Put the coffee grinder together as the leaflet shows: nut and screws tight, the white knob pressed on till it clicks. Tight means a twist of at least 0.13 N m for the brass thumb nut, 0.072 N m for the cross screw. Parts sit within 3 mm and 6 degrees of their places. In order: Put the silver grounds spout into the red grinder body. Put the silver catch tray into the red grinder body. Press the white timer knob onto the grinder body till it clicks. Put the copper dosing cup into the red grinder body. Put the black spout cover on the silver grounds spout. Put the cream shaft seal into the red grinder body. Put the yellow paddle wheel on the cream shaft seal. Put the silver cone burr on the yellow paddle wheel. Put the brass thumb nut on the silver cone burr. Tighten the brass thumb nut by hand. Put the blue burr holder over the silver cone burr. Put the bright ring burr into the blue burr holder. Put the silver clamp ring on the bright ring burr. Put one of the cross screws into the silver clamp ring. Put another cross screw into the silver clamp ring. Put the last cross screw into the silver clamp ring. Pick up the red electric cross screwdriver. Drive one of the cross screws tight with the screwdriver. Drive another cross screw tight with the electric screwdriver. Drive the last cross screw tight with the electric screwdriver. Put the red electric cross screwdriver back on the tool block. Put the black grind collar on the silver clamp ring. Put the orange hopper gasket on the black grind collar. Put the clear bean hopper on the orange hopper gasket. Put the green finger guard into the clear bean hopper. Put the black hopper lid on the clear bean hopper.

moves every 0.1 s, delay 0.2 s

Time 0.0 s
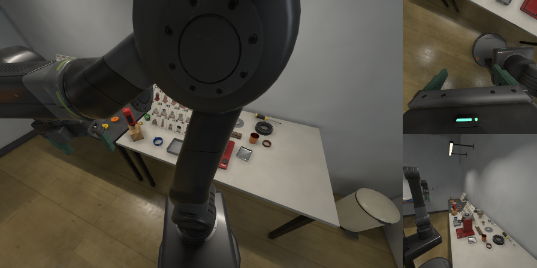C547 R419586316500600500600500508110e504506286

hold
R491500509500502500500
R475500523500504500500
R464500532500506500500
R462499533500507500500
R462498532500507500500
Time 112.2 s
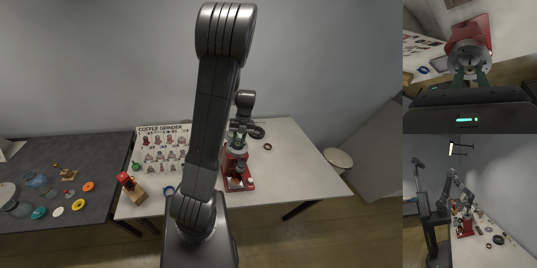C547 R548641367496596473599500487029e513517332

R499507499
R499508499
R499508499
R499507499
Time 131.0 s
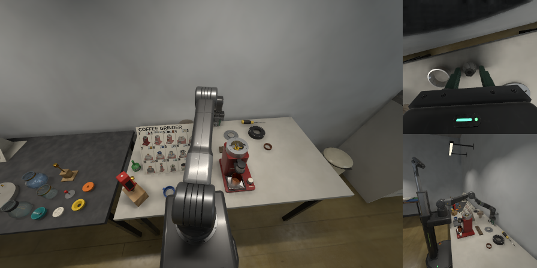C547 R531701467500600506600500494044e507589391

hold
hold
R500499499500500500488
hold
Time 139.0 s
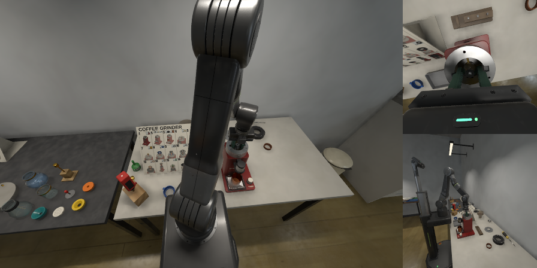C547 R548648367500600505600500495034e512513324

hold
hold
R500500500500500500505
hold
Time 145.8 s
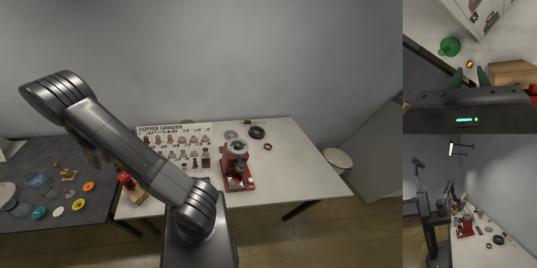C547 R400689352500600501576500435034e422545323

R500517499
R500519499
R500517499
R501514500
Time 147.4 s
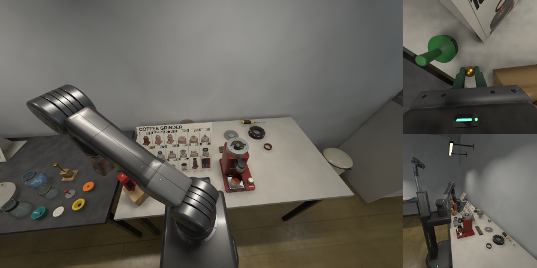C547 R399701351500600501576500435021e414555326

R501499500500500500497
hold
hold
R501486500
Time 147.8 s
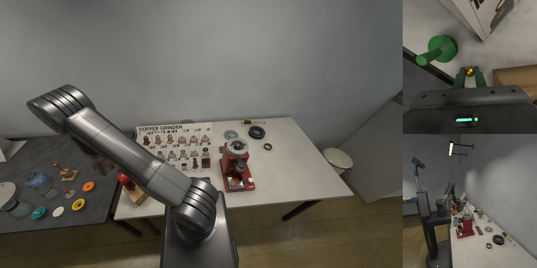C547 R399701351501600501576500435021e415555326

R500471500
R500458500
R500451501
R500448501
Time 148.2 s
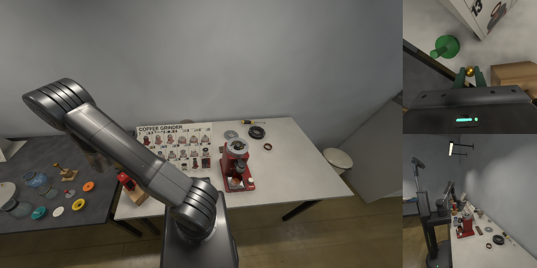C547 R399690352500600501576500435021e420546323

R501448500
R503449500
R506449500
R511450500500497500500
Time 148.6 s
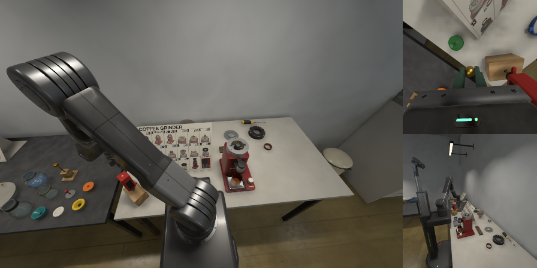C547 R399668352500600501576500435021e434531317

R515452500500495500500
R518454501500494500500
R520454503500493500500
R523453503500493500500
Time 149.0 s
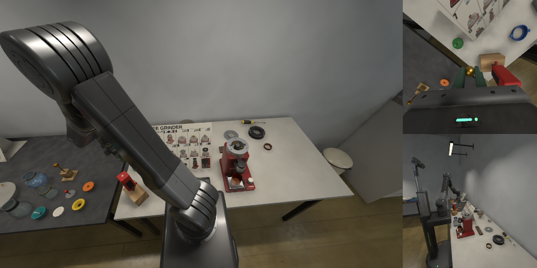C547 R405646352500600501580501441021e451518310

R525455501499492499500
R526465501500488499500
R527477503500485500500
R527488503500483500500
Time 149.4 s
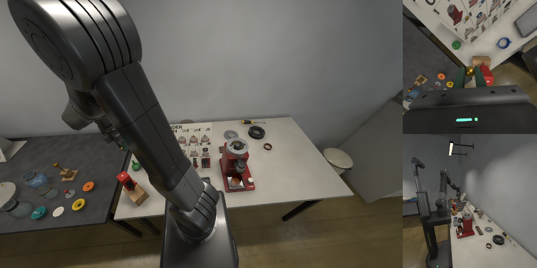C547 R415628353500600501588501453021e468511304

R527495502500482499500
R527498502500481499500
R527498504500481500500
R528498503500482500500
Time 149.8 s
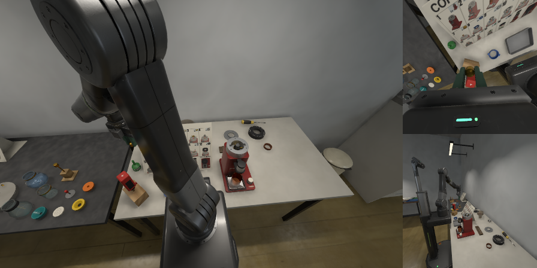C547 R427624355500600501598500479021e476508301

R528499502500482499500
R528498502500482499500
R528498503500482500500
R527498503500482500500
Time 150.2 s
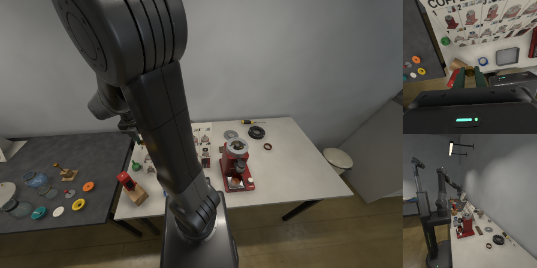C547 R439624356500600500600500507021e483507299

R527498503500482499500
R527498503500481499500
R527499502500481500500
R527499502500482500500
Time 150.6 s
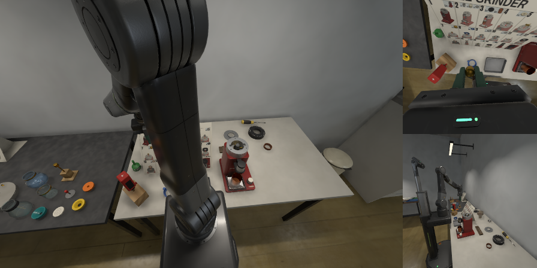C547 R451623357500600500594500535021e488506296

R527498503500482500500
R527498503500482499500
R526498503501482499500
R526498502501482500500
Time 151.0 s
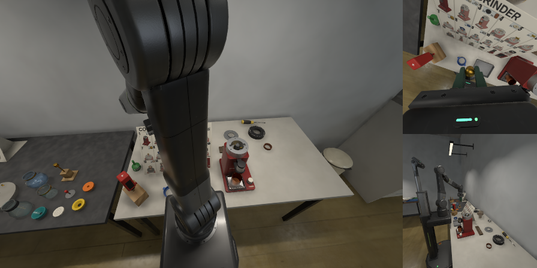C547 R462622358500600500581500559021e492506293

R527498502500482500500
R528499502500481499500
R528500503500481499500
R529501503500482499500
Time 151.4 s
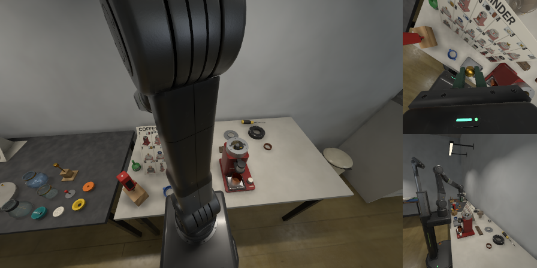C547 R474622359499600500561500580021e495505290

R531502503500482499500
R532501503500482500500
R532501503500482500500
R531501503500481499500
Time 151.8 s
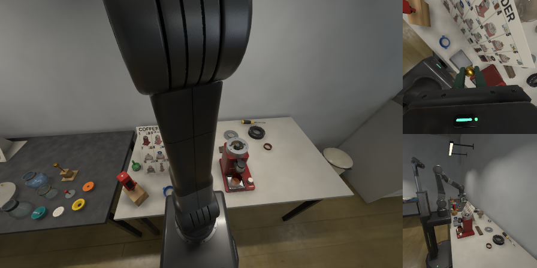C547 R488623361499600500536500593021e496505289

R530501503500481499500
R531500503500482499500
R532500503500482499500
R531501504500482499500
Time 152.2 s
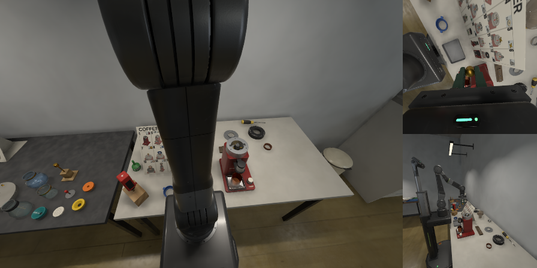C547 R501623362500600500508500600021e496505291

R529501504500481500500
R530501504500481500500
R532500504501482499500
R532500503501482499500
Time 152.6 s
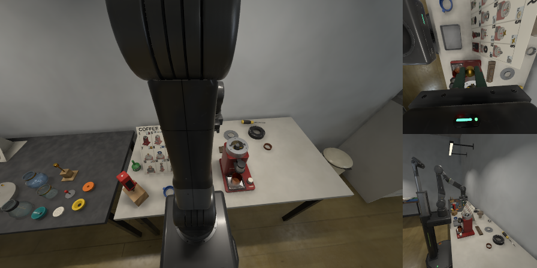C547 R515623363499600500480500598021e496506295

R531501503500481499500
R530502504500481499500
R530503504500482499500
R531508504500483499500
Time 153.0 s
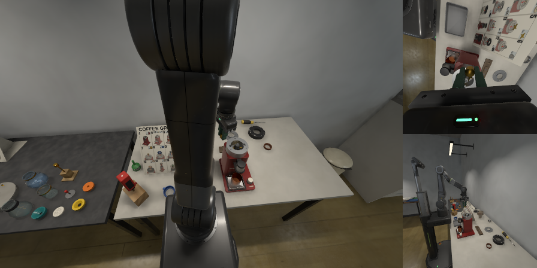C547 R527624365500600500456500590021e498506299

R531515504500484499500
R528521504500488500500
R523524503500492500500
R517520502500495499500
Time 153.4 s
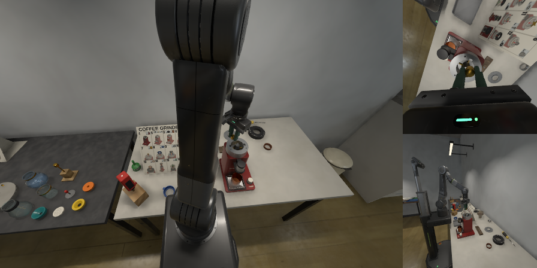C547 R542630367500600500434500575021e505508311

R512513501500497499500
R506506500
hold
hold
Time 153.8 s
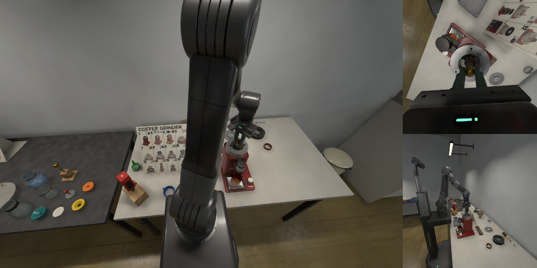C547 R548637367500600500430500571021e509511318

hold
hold
R498500499
hold
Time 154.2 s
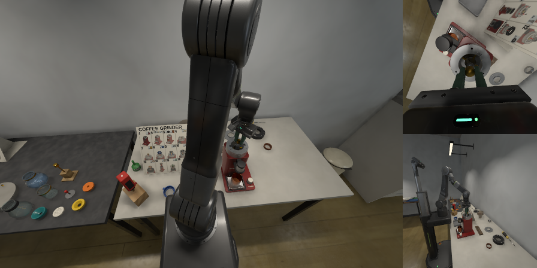C547 R548637367500600500430500571021e509511318

hold
hold
R498501500
R498503501
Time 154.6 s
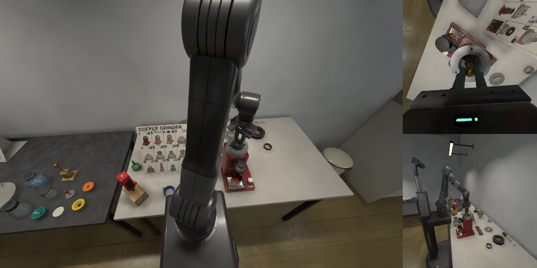C547 R548637367500600500430500571021e509511318

R498504501
R499504500
R499503499
R499502499
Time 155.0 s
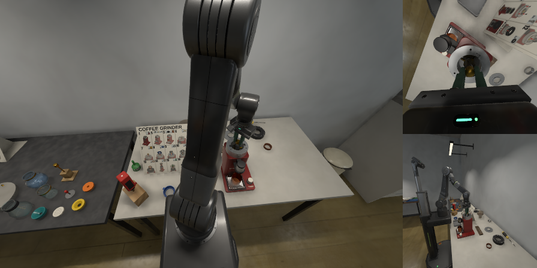C547 R547639368500600500430500572021e509511319

R499502499
R499502499
hold
hold
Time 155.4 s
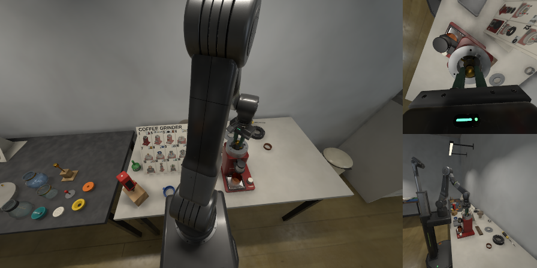C547 R547640368500600500430500572021e510511320

hold
R499501500
R500501500
R500502500
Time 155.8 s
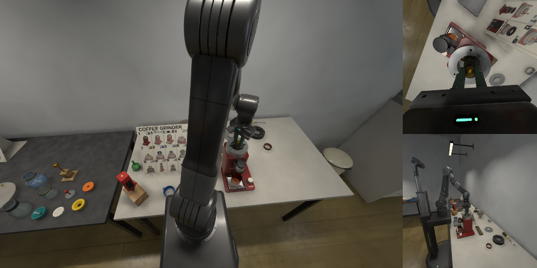C547 R547640368500600500430500572021e510511320

R500502500
R500501500
hold
hold
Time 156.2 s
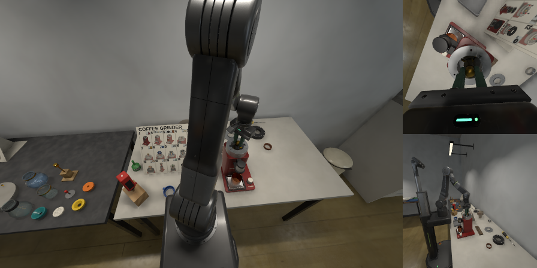C547 R548641368500600500430500571021e510512321

hold
R500501501
R500502501
hold
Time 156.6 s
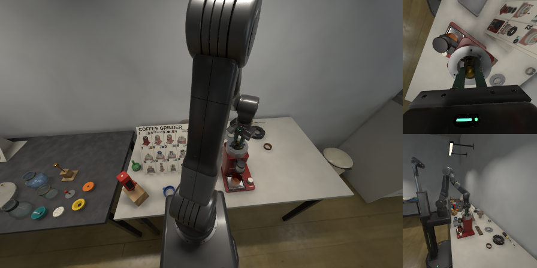C547 R548641368500600500430500571021e510512321

hold
R499502501501522500500
R499502501501544500500
R499502501500552500500
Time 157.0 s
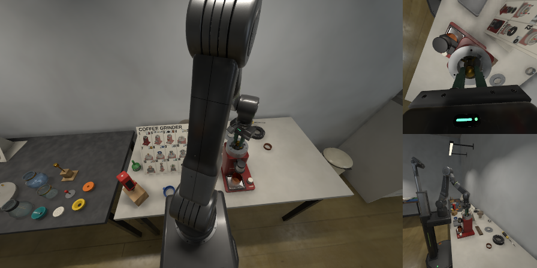C547 R548641368500600500433500575021e510512321

R499502501500553500500
R499501501500553500500
R499501501501552500500
R499501500501552500500
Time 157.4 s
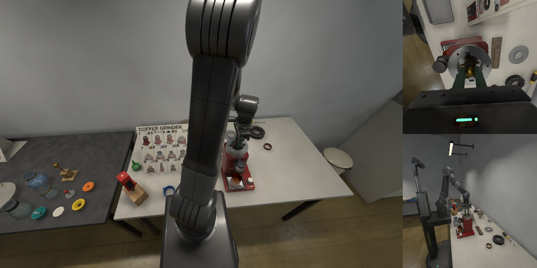C547 R548641368500600500515500599021e510512321

R499502500500553500500
R499501500500553500500
R499501500501553500500
R499501500501553501500
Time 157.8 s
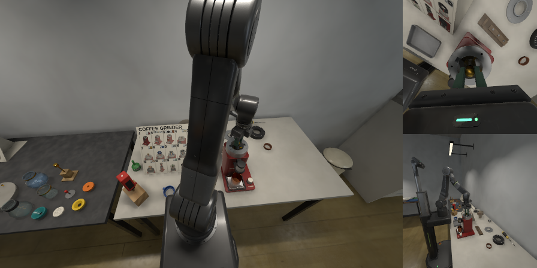C547 R548641368500600500581500558021e510512321

R499501500500553501500
R499501500500553500500
R499501501500553500500
R499501500500552500500
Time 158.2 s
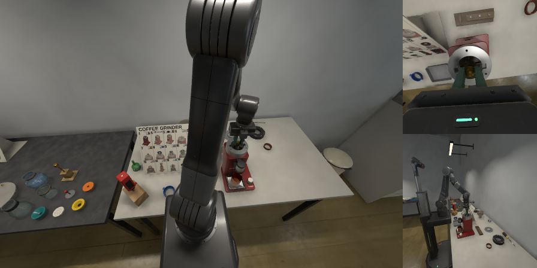C547 R548641368500600500598500482021e510512321

R499501500501552500500
R499501500501553500500
R499501500500553501500
R499501500500553501500
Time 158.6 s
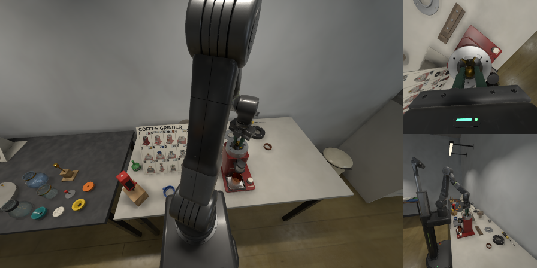C547 R548641368501600501556500417021e510512321

R499501500501553500500
R499501500501553500500
R499501501500552500500
R499500501500552500500
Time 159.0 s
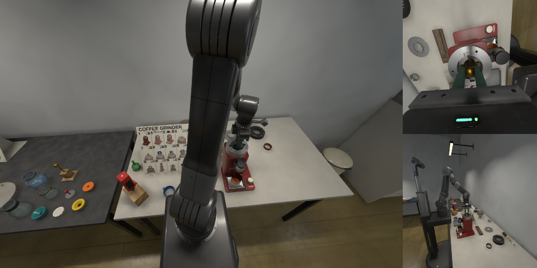C547 R548641368501600501489501401021e510512321

R499500501501553500500
R499500501501553500500
R499500501501553500500
R499500501501553500500
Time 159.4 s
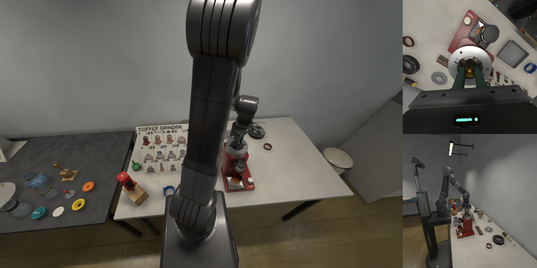C547 R548641368501600500415500447021e510512321

R499500501501549500500
R499500501501530500500
R499500501500511500500
R499500501500502500500
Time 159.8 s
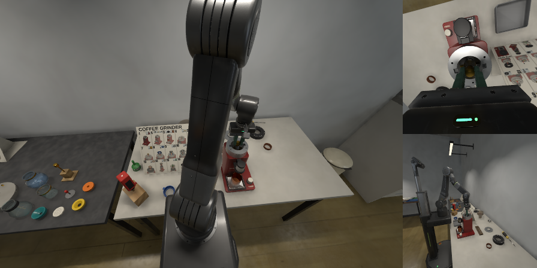C547 R548641368500600500400500509021e510512321

hold
R499500501501500500509
hold
hold
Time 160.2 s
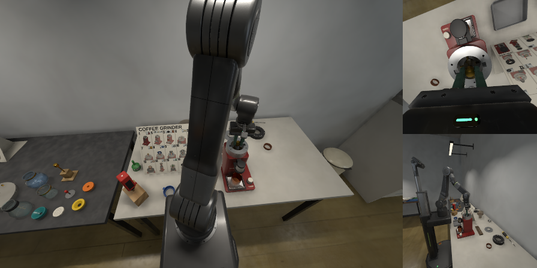C547 R548641368500600500401500511021e510512321

hold
R499500500500496500500
R500500499500477500500
R500500499500457500500
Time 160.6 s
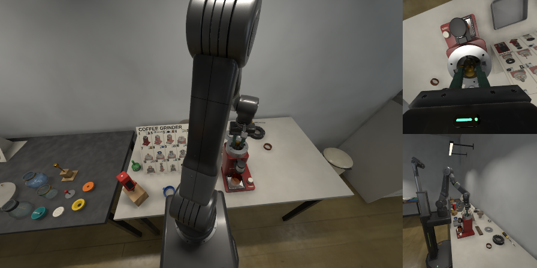C547 R548641368500600500400500509030e510512321

R499500499500449500500
R499500499500447500500
R500500499500447500500
R500499500500447500500
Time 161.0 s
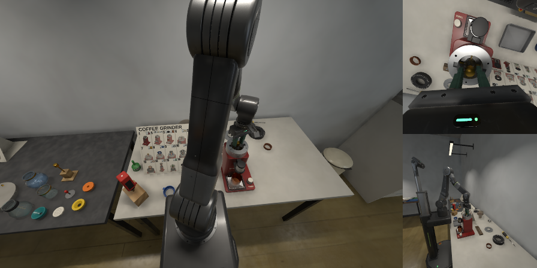C547 R548641368500600500420500441030e510512321

R499499500500447500500
R499499499500447499500
R499499499500447499500
R499500500500447500500
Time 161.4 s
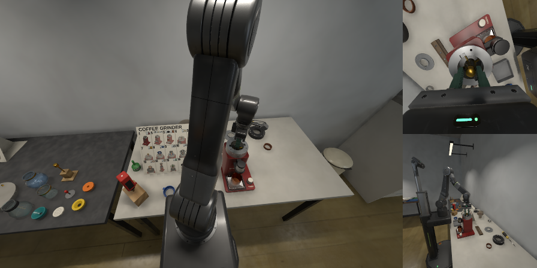C547 R548641368501600500488500401030e510512321

R499500500500447500500
R500500499500447500500
R500499498500447500500
R499499499500447500500
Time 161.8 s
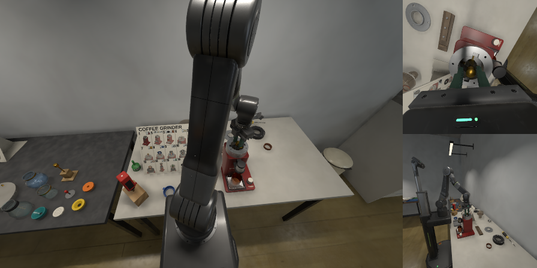C547 R548641368500600501564501423030e510512321

R499499499500447500500
R500499499500447499500
R500500499500447499500
R499500499500447500500
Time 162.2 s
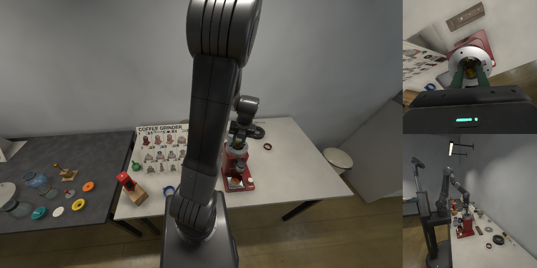C547 R548641368500600501600500493030e510512321

R499500500500447500500
R500499500500447499500
R499499499500447499500
R499500499500447500500
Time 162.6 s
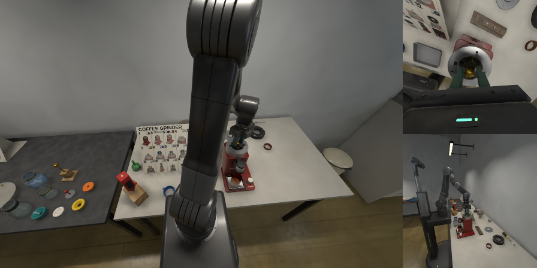C547 R548641368500600501573500568030e510512321

R499500499500447500500
R499500500500447499500
R499499500500447499500
R500499499500447500500
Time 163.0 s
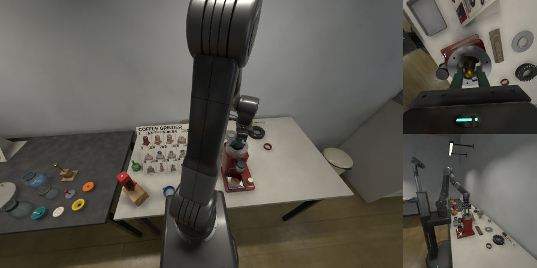C547 R547641368500600500511500599030e510512321

R500500499500447500500
R500500499500451500500
R499499500500469500500
R499499500
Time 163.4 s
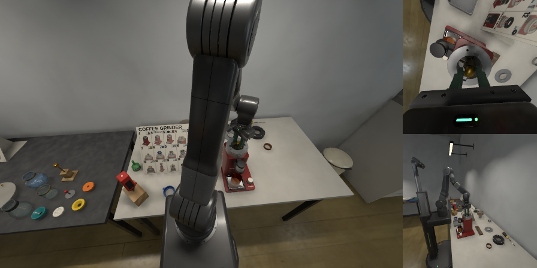C547 R548641368500600500429500571030e510512321

hold
hold
R499500498500500500489
hold
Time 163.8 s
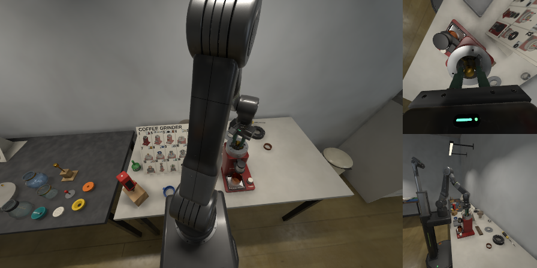C547 R548641368500600500423500564030e510512321

hold
R500500499500504500500
R499500499500523500497
R499500499500543500500
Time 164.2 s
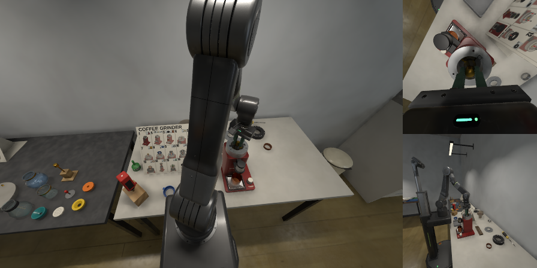C547 R548641368500600500424500566021e510512321

R499500499500551500500
R499500499500553500500
R499500499500553500500
R499500499500553500500
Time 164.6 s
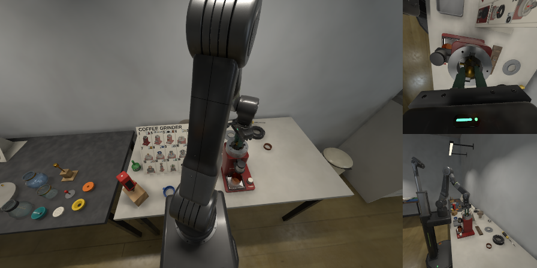C547 R547641368500600500477500597021e510512321

R499499499500553500500
R499499499500553500500
R499499499500553500500
R499499499500553500500
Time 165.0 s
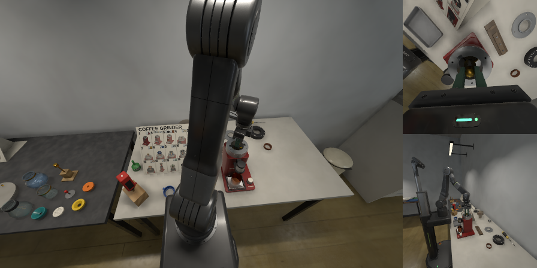C547 R548641368500600500563500578021e510512321

R499499499500553500500
R499499499501553500500
R499499499501553500500
R499499499500553500500
